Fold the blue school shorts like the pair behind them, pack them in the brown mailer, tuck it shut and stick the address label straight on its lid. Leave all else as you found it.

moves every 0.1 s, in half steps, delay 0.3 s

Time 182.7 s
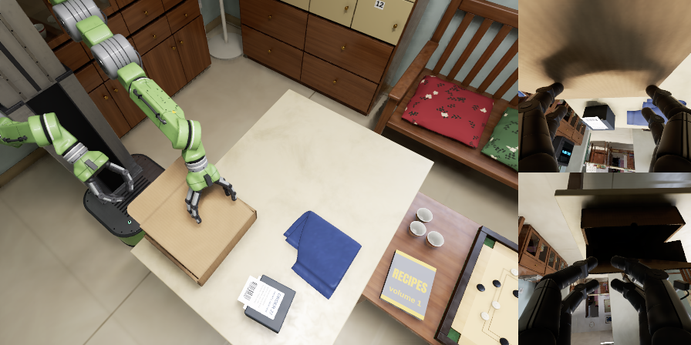C559 R397694350558573464557496582017t518483647i518517647m482516646r482484646e292673396 L461712348516590460578513561112t518564647i518436647m482436647r482564647e397635426

R533490511520496522500
R528498515521498520500
R525508518521498520500
R522514518519498519500
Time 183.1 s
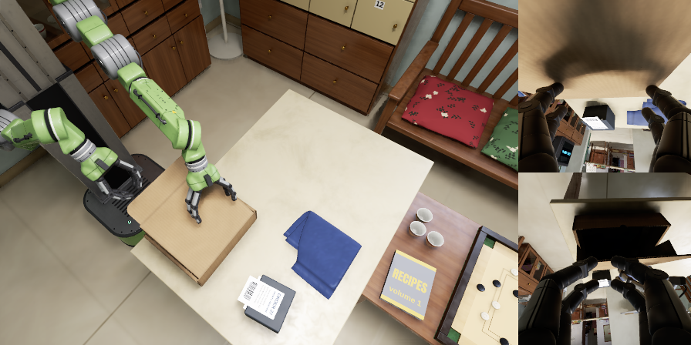C559 R405689350547585477556492582017t518483647i518517647m482516646r482484646e310668389 L461712348516590460578513561112t518564647i518436647m482436647r482564647e397635426

R520518517517498518500
R511522513512500511500
R502522510506500506500
R496514507
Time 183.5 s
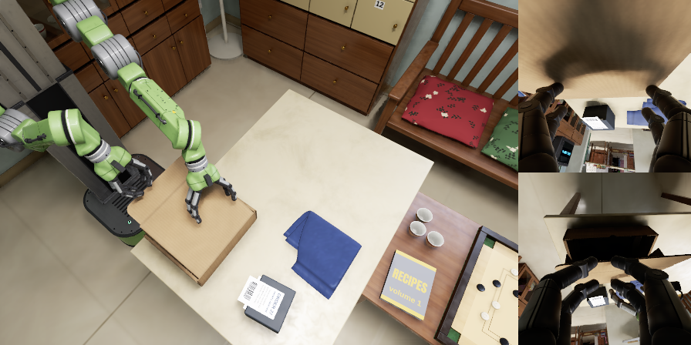C559 R411691354534594490556488582017t518483647i518517647m482516646r482484646e323663384 L461712348516590460578513561112t518564647i518436647m482436647r482564647e397635426

hold
hold
hold
R495502504 L498500504
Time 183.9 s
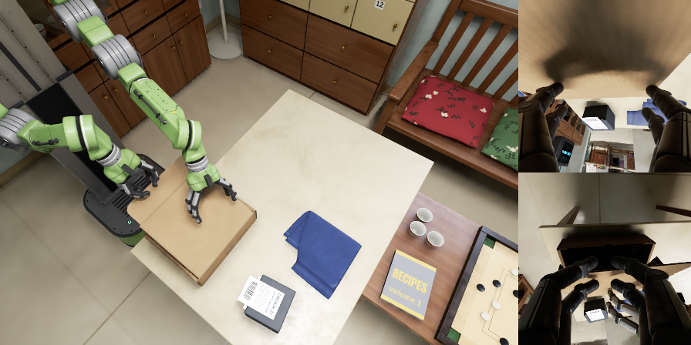C559 R412695356528596496557487581017t518483647i518517647m482516646r482484646e326662383 L461712348516590460578513561112t518564647i518436647m482436647r482564647e397635426

R492508507 L497502505
R491514509 L495502504
R488518510498498499500 L495500504
R488520510496498498500
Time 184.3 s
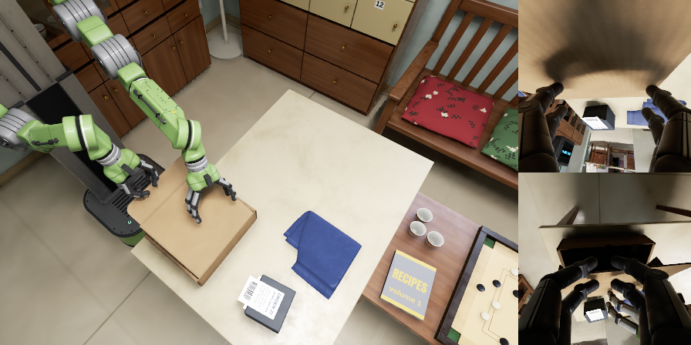C559 R412696357528596496557487581017t518483647i518517647m482516646r482484646e326662384 L461712348516590460578513561112t518564647i518436647m482436647r482564647e397635426

R490522506496500495500r500499501 L497500505
R493522505 L497500505498500499500
R493526505496500495500
R494524503496500495500 L496498503499500497500
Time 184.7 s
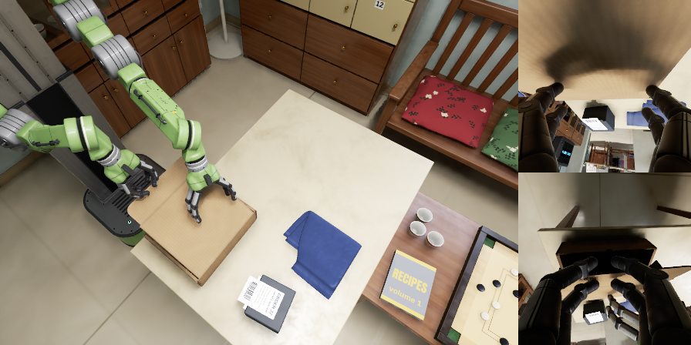C559 R410699358529596495556488582017t518483647i518517647m482516646r482484646e323664385 L461713348516590460578513561112t518564647i518436647m482436647r482564647e397636427

R494524503497502494500 L496498503
R497524501496500495500
R500526500496500495500 L496502503498500499500
R503526499496500495500r500498501 L496502503
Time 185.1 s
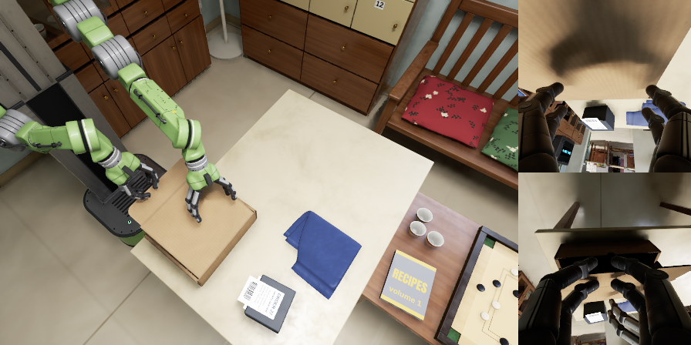C559 R409704359532594492556488582017t518483647i518517647m482516646r482484646e319666387 L461713349517590459578513561112t518564647i518436647m482436647r482564647e396637428

R501524498494500494500 L496502503499500497500
R504522497495500493500 L496498503
R505524496497500494500 L495498502498500499500
R506522494496500495500 L496498503498500499500
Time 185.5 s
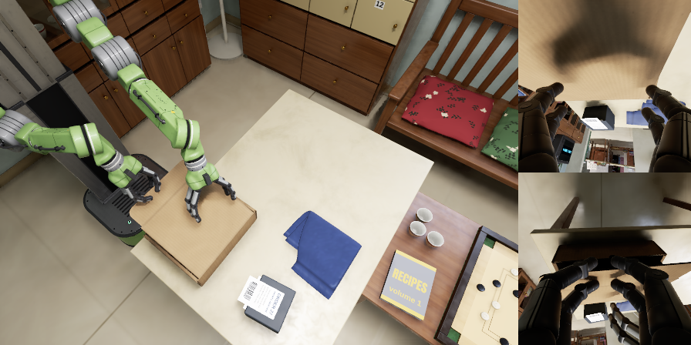C559 R409710359535593489556489582017t518483647i518517647m482516646r482484647e316668388 L461713349518589459579512561112t518564647i518436647m482436647r482564647e395638428

R507522495494502494500t501500500 L496502503499500497500
R510522494494502494500 L498502504499500497500
R510520494495500493500 L496500503496500498500
R510520494495500493500 L496500503496500498500
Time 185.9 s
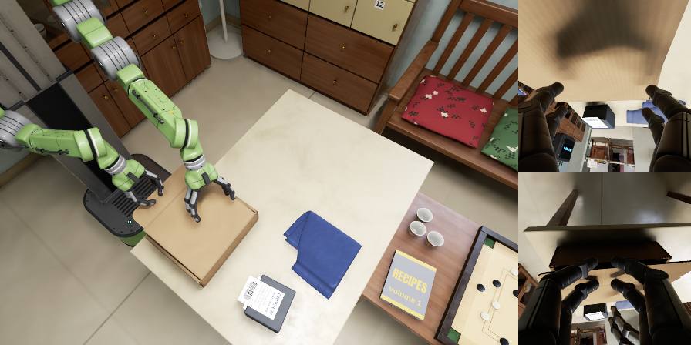C559 R410714358538591486555489583017t518483647i518516647m482516646r482484647e314670389 L460713349519589458579512560112t518564647i518436647m482436647r482564647e395639429

R510518494495500493500 L496500503
R512514490494500494500t499500500r500498500 L496500503499500497500
R512512490496500495500 L496502503499500497500
R511508492496500495500 L496502503499500497500
